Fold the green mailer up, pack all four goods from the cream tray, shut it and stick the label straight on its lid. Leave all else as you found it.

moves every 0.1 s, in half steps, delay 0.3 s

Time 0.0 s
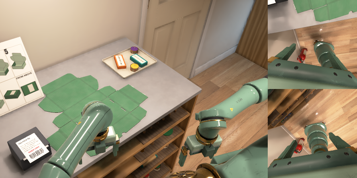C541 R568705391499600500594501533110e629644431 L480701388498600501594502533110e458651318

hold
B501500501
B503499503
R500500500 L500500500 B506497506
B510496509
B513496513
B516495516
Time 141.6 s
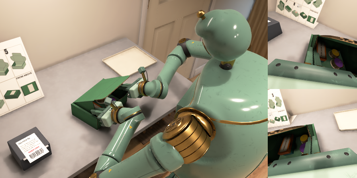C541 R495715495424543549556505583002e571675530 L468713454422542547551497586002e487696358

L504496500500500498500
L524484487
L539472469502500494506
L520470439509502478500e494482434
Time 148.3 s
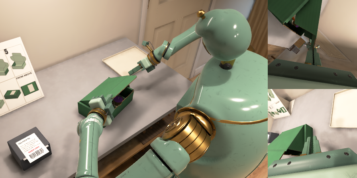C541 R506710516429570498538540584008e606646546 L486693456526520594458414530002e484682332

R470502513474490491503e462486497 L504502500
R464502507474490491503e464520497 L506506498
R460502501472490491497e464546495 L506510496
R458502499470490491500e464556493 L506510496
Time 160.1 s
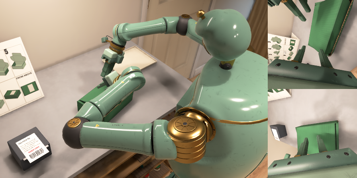C541 R479700493470592474549538578030e562644533 L475695462447572544557569456047e466660376

R523556473 L434520382504508506495
R514554490502500498500 L436518380504508506500
R510548498 L434516382506508504495
R506542498 L436518386506508504500
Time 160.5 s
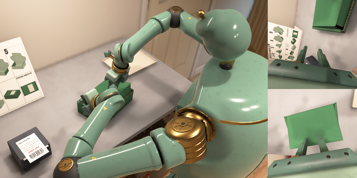C541 R488706477482598510557502582035e548632520 L458698439446568550550574455037e469659342

R502534500 L440518388506508506500
R500522500 L449514404504506504500
R500510500 L460510427504504502500
R500498500 L475508455502502502500
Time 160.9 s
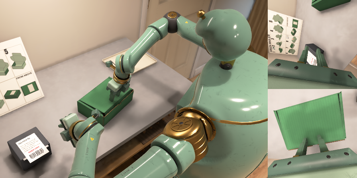C541 R490716476482598511557501582035e546637519 L444702413447564556545577455027e484651313

R500490500 L491504482500500502503
R500470500 L500500498500500500500
R500450500 L502498500500500500494
R500452500
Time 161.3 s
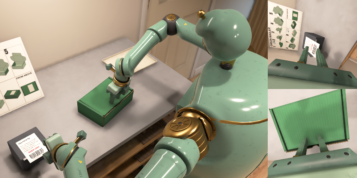C541 R491719476483598511557501582035e546639519 L435704397447561559541579455027e493645304

hold
R500494500
hold
hold
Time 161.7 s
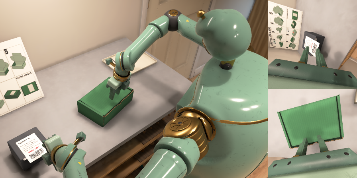C541 R490711476482598511557501582035e547634519 L435704396447561559541580455024e494644304

hold
R496492504 L496506496508500506500
R490484510 L494512494516500515500
R486480512 L496516492519500519500
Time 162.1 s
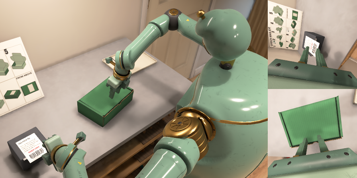C541 R490710476483598511557501582035e547634519 L435704396447561559541579455024e494644304

R486480512 L496514492519500519500
R484480513 L494516492519498519503
R475482519 L492518492521498519500
R469484523500502500500 L492516494523500521496
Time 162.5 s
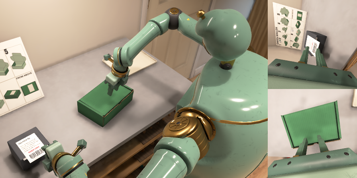C541 R488707478483598511557501582035e547633519 L434707395441548565532588464024e494645303

R467486525 L494516494525502523500
R467486525 L494518494525500523500
R463488527 L490518506523500521500
R459490531 L481518519521500521500e473546535
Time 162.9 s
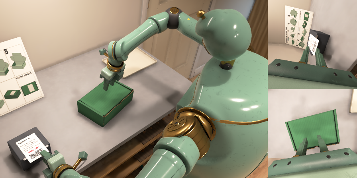C541 R482703482483598511557501582035e547632519 L432711393435529570519596479022e493648304

R469494523 L477516525517500517500
R486498512 L475512527516500515500
L483506517510500508500
L492502508504500504478
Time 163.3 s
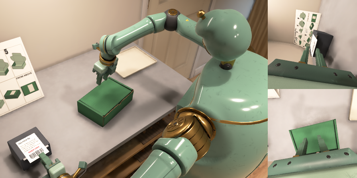C541 R474701488483598511557501582035e545633516 L429716395433507574504600495022e489657310

L496498500
R502500500
hold
hold
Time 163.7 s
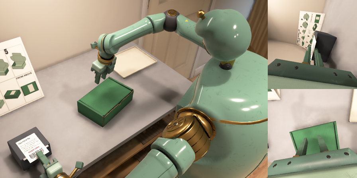C541 R473701488483598511557501582035e544633516 L426717398433499574499600501001e486663315

hold
L510476492
L523452485
L551444472
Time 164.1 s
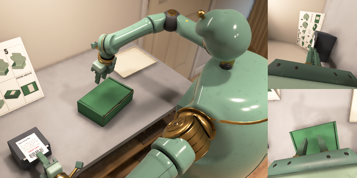C541 R473701488483598511557501582035e544633516 L426717398433499574499600501000e486663315

L575450472500498500500
L579464519500494500500
L570478574500490500500
L561492608502488500500
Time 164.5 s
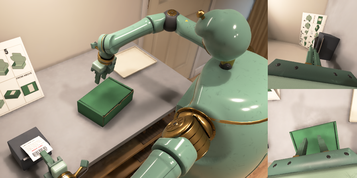C541 R473701488483598511557501582035e544633516 L433708394432499574499600500000e490657309

L558500616500486500500e460582573
L558500616500486500500e461590589
L556496616500488502500e471594601
L556498614500488500500e486596610
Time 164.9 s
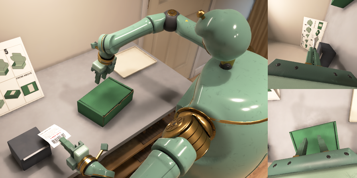C541 R473701488483598511557501582035e544633516 L447704410427499568499600500000e489660311

L558500612500490500500e500592616
L565502608500492500500e512584614
L569502602e522574613
L573504598e532564611
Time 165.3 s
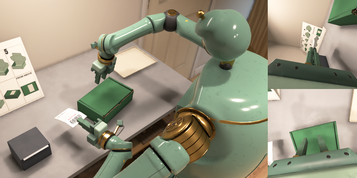C541 R473701488483598511557501582035e544633516 L459704435421499561499600500000e483680332

L575506598e540556609
L577506599500500500500e548546610
L577502595e553536606
L565500578e547524586
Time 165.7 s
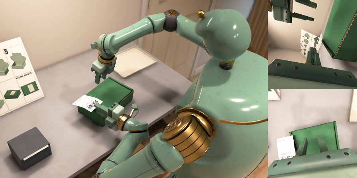C541 R473701488483598511557501582035e544633516 L473705457419499558499600500000e487696356

L548502558e536514561
L525502531e519504533
L510502510
L502500500
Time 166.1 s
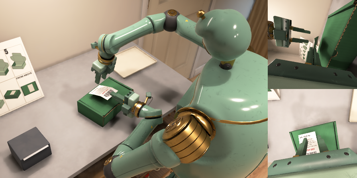C541 R473701488483598511557501582035e544633516 L488706476418499558498600500000e497704378

hold
hold
hold
hold
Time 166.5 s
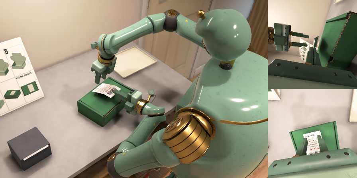C541 R473701488483598511557501582035e544633516 L490706478419499558498600500000e500705383

L500498498
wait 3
R500514500 L498512504
R498528502 L498526508500502500500
R498538502 L498530508
R498540502 L498526502
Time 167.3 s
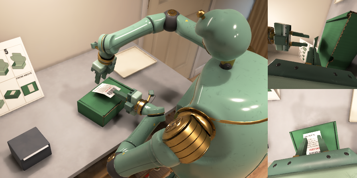C541 R473701488483598511557501582035e544633516 L490706478419499558499600500000e500705382

R500540500 L500522500
R500536502 L500518498
R498532500 L502510500
R500528500
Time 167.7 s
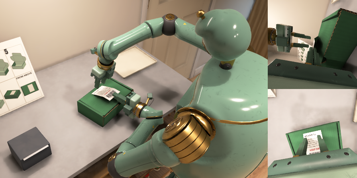C541 R473710489483598511557501582035e544638516 L489712479419499559498600500000e501705383

R500522498
R500516500 L500498498500500500514
R500510498 L500498500500500500509
hold
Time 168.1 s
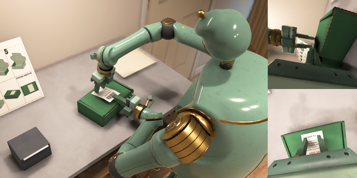C541 R472716489483598511557501582035e543643515 L489714479419499559499600500000e501706382

R500502500 L506506496
L514506490
L533506477500500500505
L543502465500500500506e513514478
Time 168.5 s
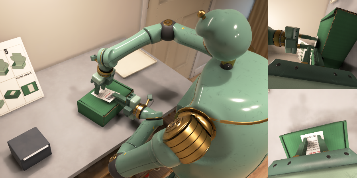C541 R472718489483598511557501582035e543644514 L489713479419499559499600500013e501706382

R500492500 L532492449
R506484496 L506480436500500500505
R531484477 L473476417
R553494460 L445474406500500500504e449470406
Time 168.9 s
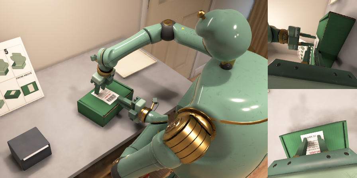C541 R473718489483598511557501582035e543644514 L496714474419499559499600500014e504708380

R541506469 L431474402e441454400
R516516489 L427472404500498502505e447444398
R504518498 L429474408e457440399
R502510500 L433474412e465436403
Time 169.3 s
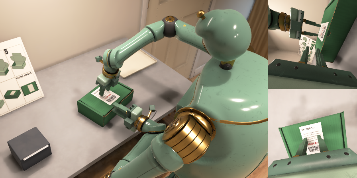C541 R480716484482598511557501582035e545641517 L489709456420499560499600500023e497706364

R502496502 L446480424e477442417
R508486496 L460486441e486450436
R535480473 L479492467
R562486452 L492496488500500500505
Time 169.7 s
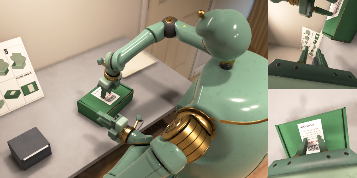C541 R480718483483598511557501582034e545642517 L474704437419499559499600500028e488693343

R549502466
R518516489
R502522500 L500500502500500500497
R500516502
